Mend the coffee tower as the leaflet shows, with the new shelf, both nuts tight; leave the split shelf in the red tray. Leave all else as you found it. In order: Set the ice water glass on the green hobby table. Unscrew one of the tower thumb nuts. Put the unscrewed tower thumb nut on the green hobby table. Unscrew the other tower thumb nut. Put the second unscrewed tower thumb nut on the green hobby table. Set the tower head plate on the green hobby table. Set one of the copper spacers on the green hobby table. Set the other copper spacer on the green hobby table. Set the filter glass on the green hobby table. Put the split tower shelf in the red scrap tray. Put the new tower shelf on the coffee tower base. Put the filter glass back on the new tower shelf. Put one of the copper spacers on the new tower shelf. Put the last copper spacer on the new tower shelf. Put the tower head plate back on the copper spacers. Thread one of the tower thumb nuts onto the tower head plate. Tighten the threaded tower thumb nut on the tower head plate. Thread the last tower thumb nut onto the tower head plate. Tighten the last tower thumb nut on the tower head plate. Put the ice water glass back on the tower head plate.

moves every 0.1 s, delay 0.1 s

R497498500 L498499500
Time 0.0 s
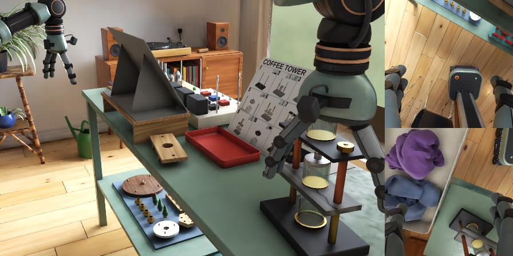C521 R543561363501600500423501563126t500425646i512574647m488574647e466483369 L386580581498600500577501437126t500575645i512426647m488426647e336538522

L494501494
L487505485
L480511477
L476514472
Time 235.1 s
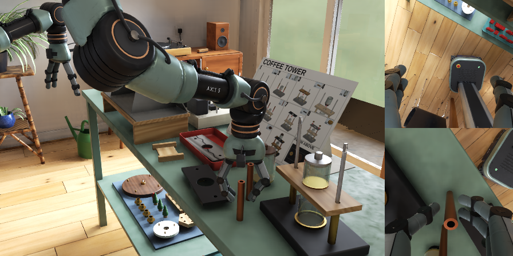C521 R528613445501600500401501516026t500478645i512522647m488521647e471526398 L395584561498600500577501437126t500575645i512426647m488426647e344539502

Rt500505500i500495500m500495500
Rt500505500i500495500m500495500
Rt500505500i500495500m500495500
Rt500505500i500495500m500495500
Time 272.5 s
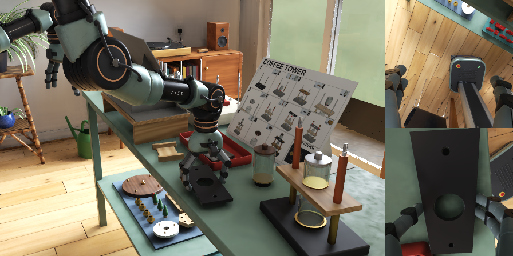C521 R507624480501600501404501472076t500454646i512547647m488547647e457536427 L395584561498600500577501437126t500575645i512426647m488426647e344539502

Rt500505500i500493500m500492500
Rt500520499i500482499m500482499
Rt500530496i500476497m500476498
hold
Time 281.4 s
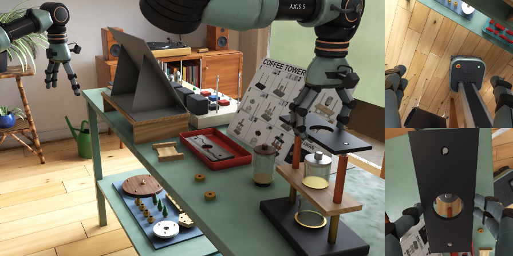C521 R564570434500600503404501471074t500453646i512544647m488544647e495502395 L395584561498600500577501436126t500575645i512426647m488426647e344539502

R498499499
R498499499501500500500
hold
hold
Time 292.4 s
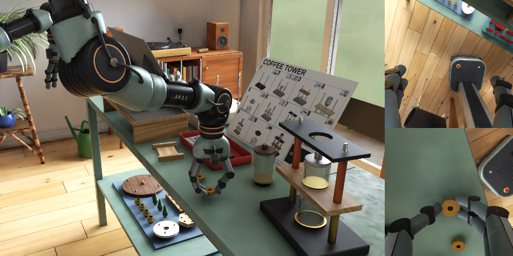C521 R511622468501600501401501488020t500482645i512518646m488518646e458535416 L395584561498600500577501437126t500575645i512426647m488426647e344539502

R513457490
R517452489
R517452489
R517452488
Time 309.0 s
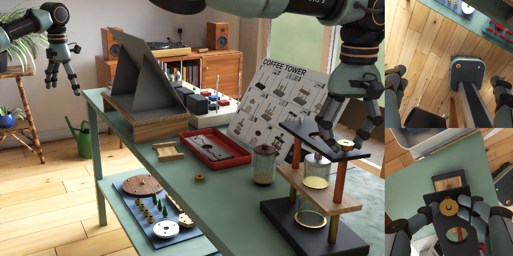C521 R570569416501600501401502489025t500478645i512521646m488519646e497496389 L395584561498600500577501437126t500575645i512426647m488426647e344539502

Ri500496501m500496500
Rm500500501
Rt500509498i500496499m500495499
Rt500517494i500491496m500489496
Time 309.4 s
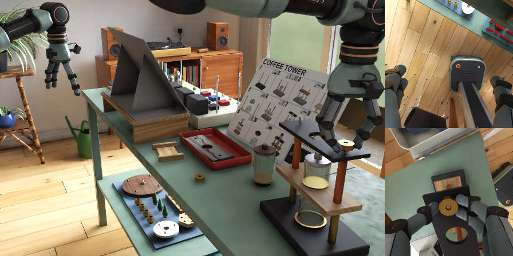C521 R570569416501600501401502489024t500477645i512519647m488517647e497496389 L395584561498600500577501437126t500575645i512426647m488426647e344539502

Rt500520493i500488495m500487495
R498499500500512500500t500515495i500491496m500490496
R497499500500533500500t500515495i500489497m500488496
R497499500500549500500
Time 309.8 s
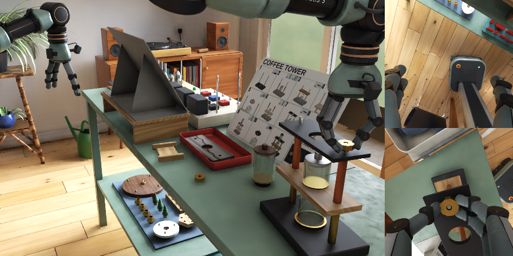C521 R570569416501600501400501502020t500480645i512518646m488516646e497496389 L395584561498600500577502437126t500575645i512426647m488426647e344539502

R498499500500554500500t500516494i500489496m500488495
R498499500500555500500t500519493i500488496m500487495
R497499500500556500500t500521491i500486494m500485494
R497499500500557500500t500519493i500488496m500487495
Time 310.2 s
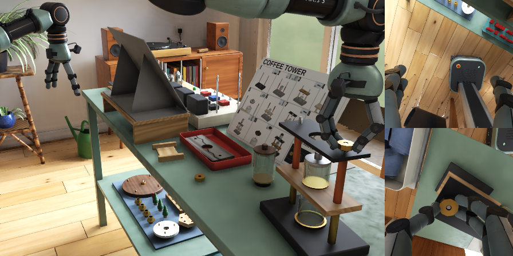C521 R571569416502600499430502571020t500480645i512517646m488515646e497496389 L395584561498600500577501437126t500575645i512426647m488426647e344539502

R497499501500556500500t500521491i500487495m500485494
R497499501500555500500t500522491i500486495
R497499501501555500500
R497499501501557500500
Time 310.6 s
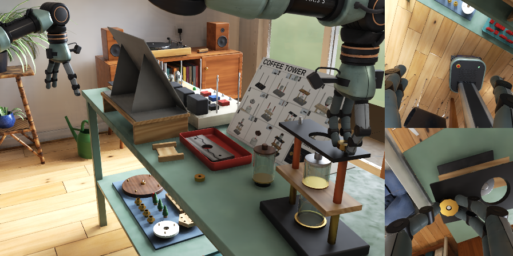C521 R572569416501600498503502600020t500480645i512517646m488516646e497496389 L395584561498600500577502436126t500575645i512426647m488426647e344539502

R497499502500555500500
R497499502500556500500
R497498502500555500500
R497498502501556500500
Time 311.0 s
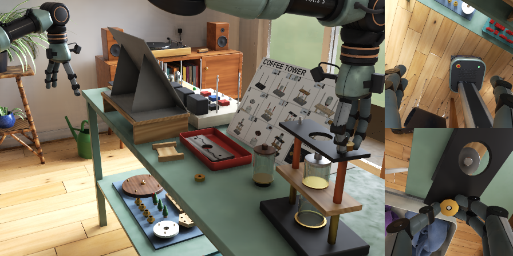C521 R572569415499600498575502567019t500480645i512517646m488516646e497496389 L395584561498600500577502436126t500575645i512426647m488426647e344539502

R498499502501556500500
R498499502500555500500
R498498502500555500500
R499498503500556499500
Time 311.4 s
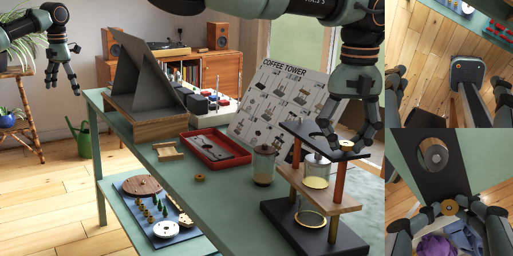C521 R572569414498600499600502492019t500480645i512517646m488516646e497496390 L395584561498600500577502436126t500575645i512426647m488426647e344539502

R499498502500555499500
R499498502500555499500
R499498502501556500500
R499498501501556500500
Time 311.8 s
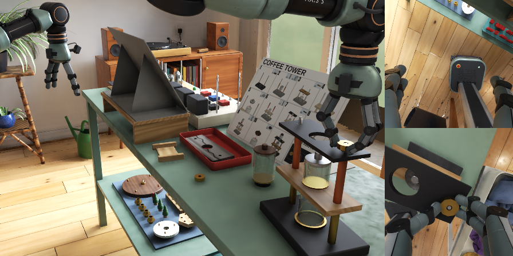C521 R571569414498600500563501422019t500481645i512518646m488516646e497496390 L395584561498600500577502437126t500575645i512426647m488426647e344539502

R499498501500555500500
R499498501500556499500
R499498500500556499500
R499498500500555500500t500520491i500485494m500483493
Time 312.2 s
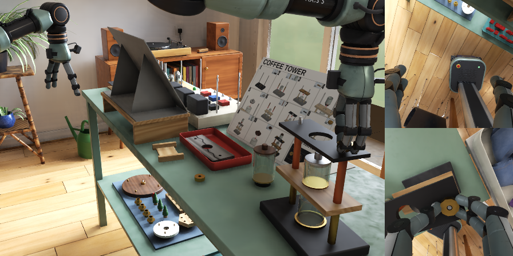C521 R570569414499600501488501401019t500481645i512518646m488516647e497496390 L395584561498600500577502437126t500575645i512426647m488426647e344539502

R500498499500556500500
R499498499500544500500t500515494i500489496m500487495
R499498499500521500500t500516494i500488496m500486495
R499498499500507500500t500515494i500489496m500487495
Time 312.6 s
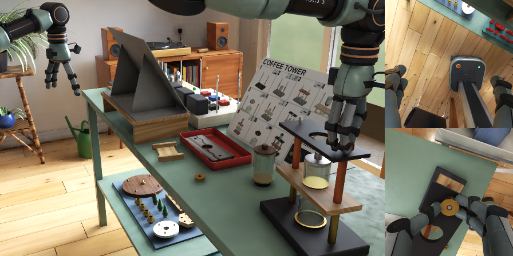C521 R570569415500600502428501431020t500481645i512518646m488516647e497496390 L395584561498600500577501437126t500575645i512426647m488426647e344539502

Rm500488495
Rt500517493i500488495m500486494
Rt500509497i500494498m500493498
Rt500499500i500499500m500499500
Rt500498500i500501500m500501500
Rt500497500i500502500m500502500
Rt500497500i500504500m500504500
Rt500493500i500508500m500510500
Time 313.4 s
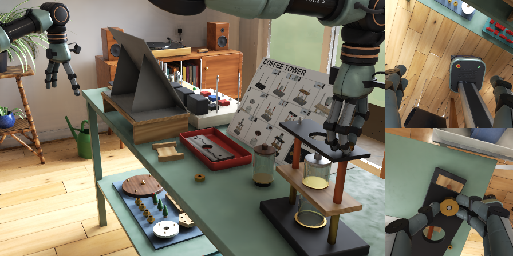C521 R570569415500600502426501432024t500478646i512520647m488518647e497496390 L395584561498600500577501437126t500575645i512426647m488426647e344539502

Rt500493500i500508500m500511499
Rm500508500
Rm500503500
hold
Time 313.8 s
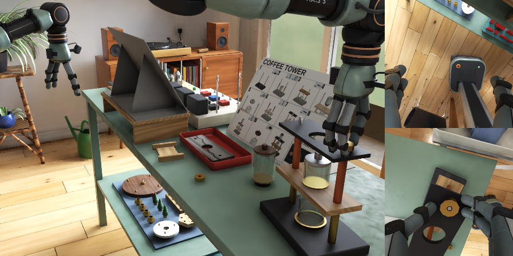C521 R570569415500600502426501432040t500471646i512528647m488529647e497496390 L395584561498600500577501436126t500575645i512426647m488426647e344539502

R498498500500488500500
R498498500500466500500
R498499500500451499500
R498499500500445499500
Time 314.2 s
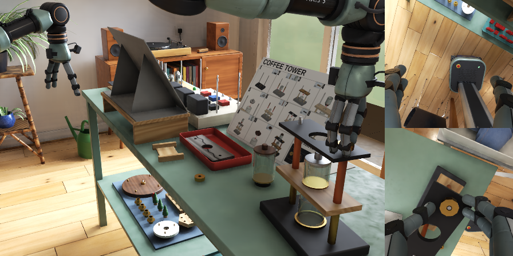C521 R570569415500600502443501418042t500470646i512529647m488529647e497496390 L395584561498600500577502437126t500575645i512426647m488426647e344539502

R498498500500444500500
R498498500500444500500
R498499500500445500500
R498498500500444500500
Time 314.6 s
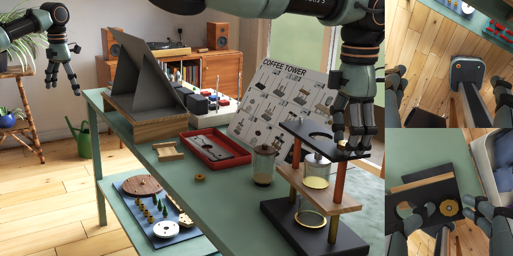C521 R570569414499600501518501402042t500470646i512529647m488529647e497496390 L395584561498600500577501437126t500575645i512426647m488426647e344539502

R498498501500444500500
R498499500500444500500
R498499500500444500500
R498499500500445500500
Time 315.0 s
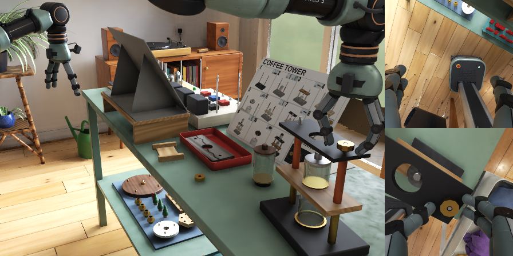C521 R571569414498600500584501446042t500470646i512529647m488529647e497496389 L395584561498600500577502437126t500575645i512426647m488426647e344539502

R498499500500443500500
R498499500500445500500
R499499500500445500500
R499498499500445500500
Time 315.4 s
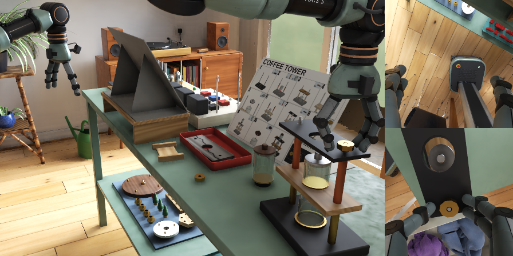C521 R572569415499600499597501524042t500470646i512529647m488529647e497496389 L395584561498600500577501437126t500575645i512426647m488426647e344539502

R499498500500445500500
R498498500500445500500
R498498500500444500500
R498498499500444500500
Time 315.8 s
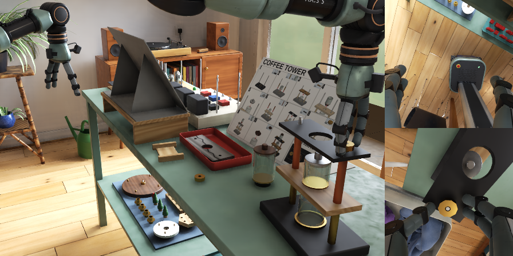C521 R572569416500600498551502586042t500470646i512529647m488529647e497496389 L395584561498600500577501437126t500575645i512426647m488426647e344539502

R499499499500445500500
R498499499500444500500
R498498500500444500500
R498498500500445500500
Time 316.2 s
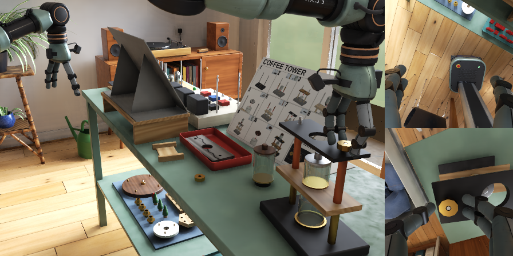C521 R571569416501600499472501596042t500470646i512529647m488529647e497496389 L395584561498600500577501437126t500575645i512426647m488426647e344539502

R498498500500444500500
R498499500500444500500
R498498500500444500500
R498498500500444500500
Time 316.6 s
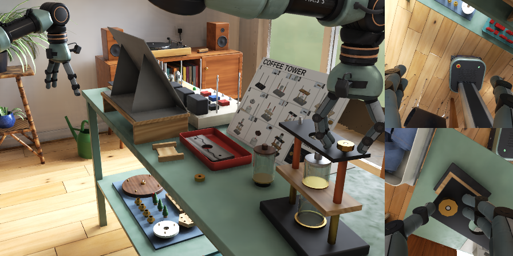C521 R570569416501600500412501547042t500470646i512529647m488529647e497496389 L395584561498600500577501437126t500575645i512426647m488426647e344539502

R499498500500456500500
R499499500500477499500
hold
hold
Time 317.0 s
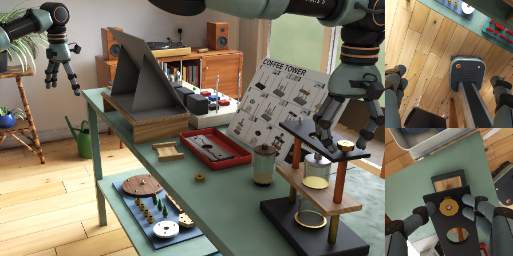C521 R570569416501600501401501489042t500470646i512529647m488529647e497496390 L395584561498600500577502437126t500575645i512426647m488426647e344539502

R498498500t500505500i500495500m500495500
hold
Rt500505500i500495500m500495500
Rt500505500i500495500m500495500
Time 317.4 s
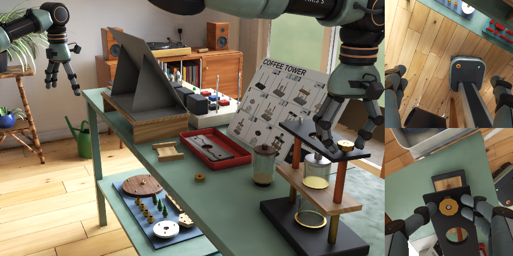C521 R570569416502600501401502488035t500473646i512526647m488526647e497496389 L395584561498600500577501437126t500575645i512426647m488426647e344539502

Rt500505500i500495500m500495500
Rt500505500i500495500m500495500
Rt500501500i500495500m500495500
Ri500498500m500495500
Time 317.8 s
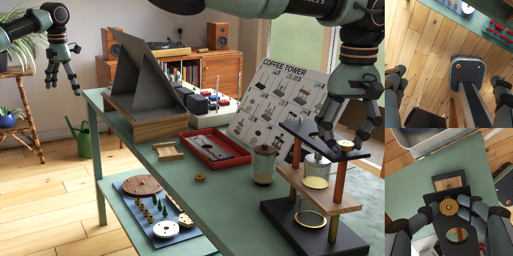C521 R570569416502600501401502488025t500478646i512520647m488520647e497496389 L395584561498600500577502437126t500575645i512426647m488426647e344539502

R498499500500512500500t500499500i500500499m500495500
R498499500500533500500m500494500
R498499500500550500500t500505499i500496499m500497499
R499498499500556500500t500514495i500490497m500492496
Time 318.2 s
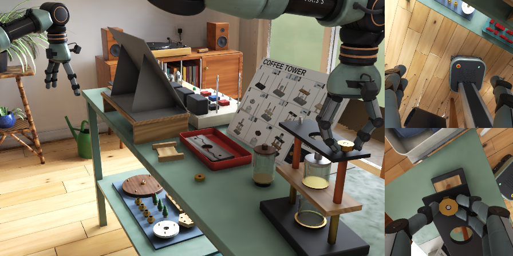C521 R570569416502600501400502509024t500477646i512520646m488516647e497496389 L395584561498600500577501437126t500575645i512426647m488426647e344539502

R498498499500556500500t500521491i500485495m500488494
R498498500500555500500t500520491m500487494
R497498500500555500500t500520492i500486495m500487495
R496498500500556500500t500521491i500485494m500485494
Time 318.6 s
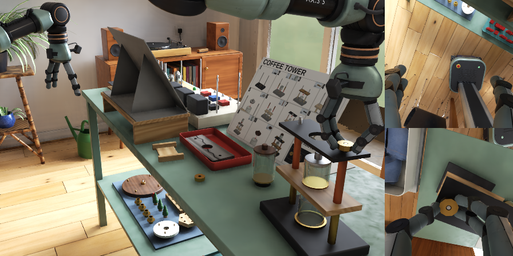C521 R571570417501600499438502578019t500480645i512517646m488515646e497496390 L395584561498600500577502437126t500575645i512426647m488426647e344539502

R496498500500557500500
R496498500500555500500i500485495
R496498500500556500500
R497498501500555500500
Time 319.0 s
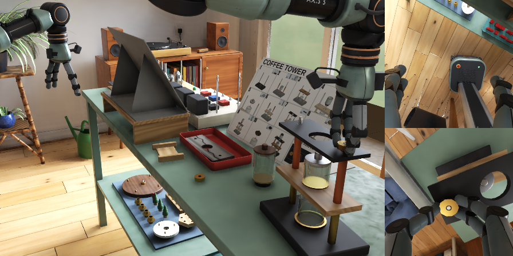C521 R572570416500600498514502599019t500480645i512517646m488515646e497496389 L395584561498600500577502436126t500575645i512426647m488426647e344539502

R497498501500556500500
R497498502500555499500
R497498502500555499500
R497498502500556500500
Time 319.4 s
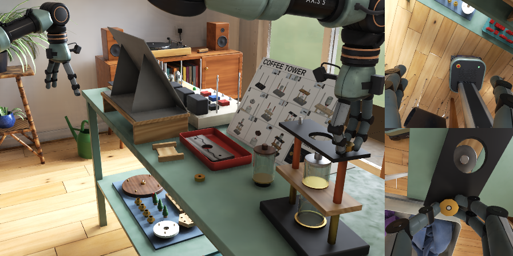C521 R572570415499600498581502559019t500480645i512517646m488515646e497496389 L395584561498600500577502436126t500575645i512426647m488426647e344539502

R497497502501556500500
R498497502501556500500
R498497502500556500500
R498497502500557500500
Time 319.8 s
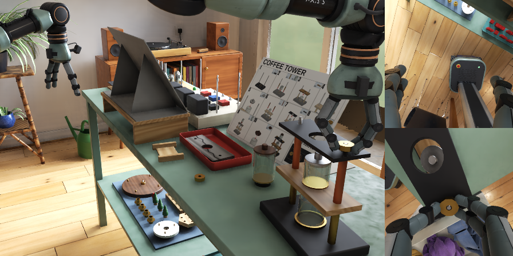C521 R572570414498600500599502483019t500480645i512517646m488515646e497496389 L395584561498600500577502436126t500575645i512426647m488426647e344539502

R498497502500555499500
R499497502500556499500
R499497501500556500500
R499497501501555500500
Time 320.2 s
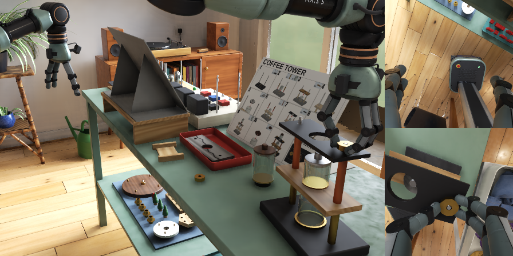C521 R570570414499600500555501416019t500480645i512517646m488515646e497496389 L395584561498600500577502437126t500575645i512426647m488426647e344539502

R499497501500555500500i500484494
R499498501500556499500
R499498501500555499500
R499497500500555500500
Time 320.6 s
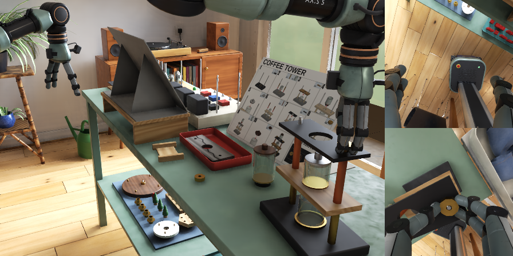C521 R570570414499600501477501403019t500480645i512517646m488515646e497496390 L395584561498600500577502437126t500575645i512426647m488426647e344539502

R499497500500544500500
R499497500500522500500
hold
hold
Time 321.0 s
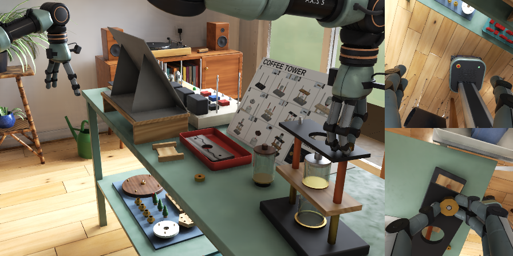C521 R569570415500600501427501432019t500480645i512517646m488515646e497496390 L395584561498600500577502437126t500575645i512426647m488426647e344539502

Rt500515494i500487495m500489495
Rt500505499i500496499m500496499
Rt500499500i500501500m500501500
Rt500498500i500502500m500502500
Rt500497500i500503500m500503500
Rt500496500i500504500m500504500
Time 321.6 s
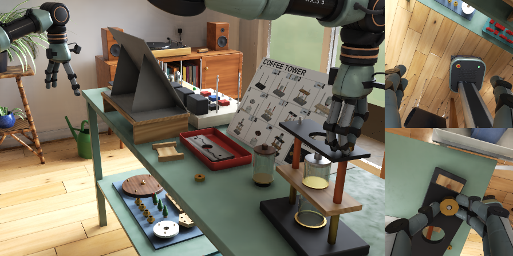C521 R570569415500600501427501432023t500478645i512519647m488517647e497496390 L395584561498600500577501437126t500575645i512426647m488426647e344539502

Rt500492500i500509500m500512500
Rt500494500
Rm500507500
hold
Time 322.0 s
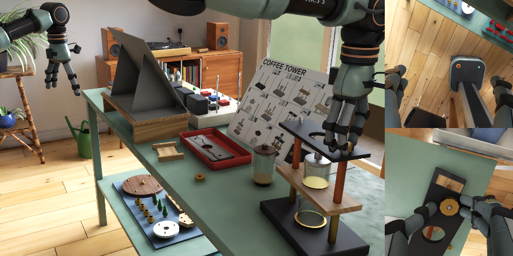C521 R570569415500600501427501432038t500471645i512527647m488527647e497496390 L395584561498600500577502436126t500575645i512426647m488426647e344539502

R498499500500497500500
R498499500500478500500
R498498500500457500500
R498498499500447500500
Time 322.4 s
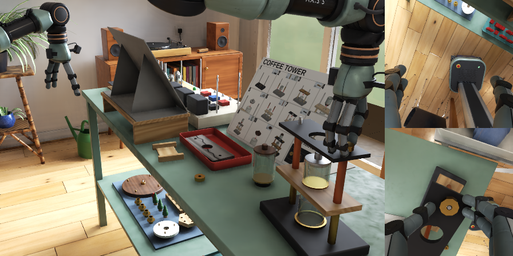C521 R570569415500600501436501423042t500470645i512529647m488529647e497496390 L395584561498600500577501437126t500575645i512426647m488426647e344539502

R498499499500445500500
R499499500501445500500
R499499501501444500500
R499499500500444499500
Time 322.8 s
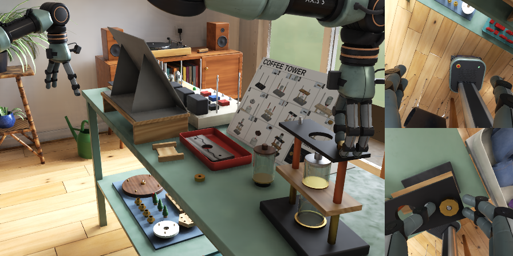C521 R570569414498600501508501400042t500470645i512529647m488529647e497496390 L395584561498600500577501437126t500575645i512426647m488426647e344539502

R498499500500445499500
R498498499500445500500
R498498500500445500500
R498498500500445500500
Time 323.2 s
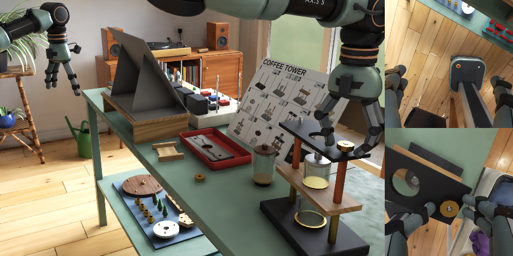C521 R571570414498600500579501438042t500470645i512529647m488529647e497496390 L395584561498600500577501437126t500575645i512426647m488426647e344539502

R498498500500445500500
R499498500500444500500
R499499500500445500500
R498499500500444500500
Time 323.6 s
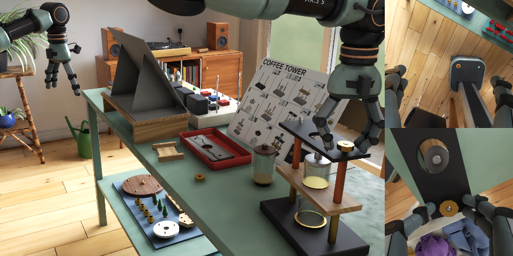C521 R572569415499600499599502513042t500470645i512529647m488529647e497496390 L395584561498600500577501437126t500575645i512426647m488426647e344539502

R497499499500445500500
R498498499500444500500
R498498499500445500500
R498498499500446500500
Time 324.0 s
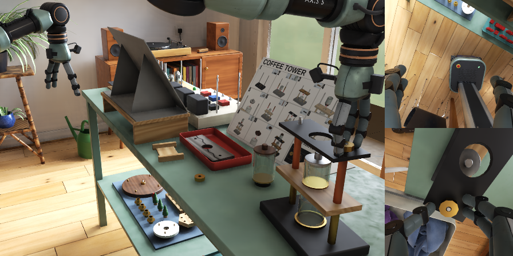C521 R572570416500600498558502581042t500470645i512529647m488529647e497496389 L395584561498600500577501437126t500575645i512426647m488426647e344539502

R498498500500444500500
R499498500500444500500
R499499500500445500500
R498499500500444500500
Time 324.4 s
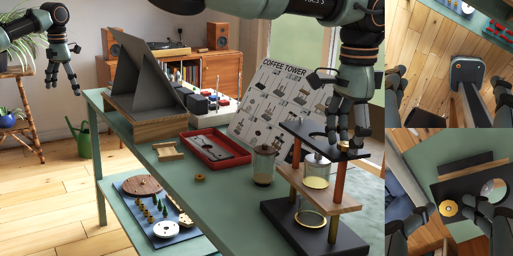C521 R571569416501600499483502598042t500470645i512529647m488529647e497496389 L395584561498600500577501437126t500575645i512426647m488426647e344539502

R497498500500444500500
R498498500500444500500
R499498500500445500500
R498499500500445500500
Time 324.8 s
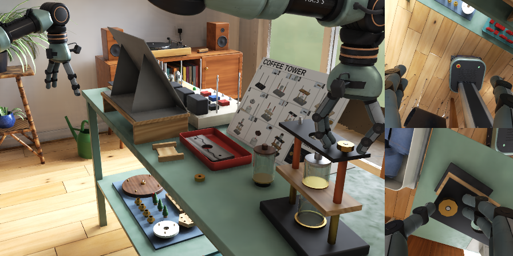C521 R570569416501600500416501554042t500470645i512529647m488529647e497496389 L395584561498600500577501437126t500575645i512426647m488426647e344539502

R498499500500448500500
R498498500500468500500
R499498500501488500500
hold
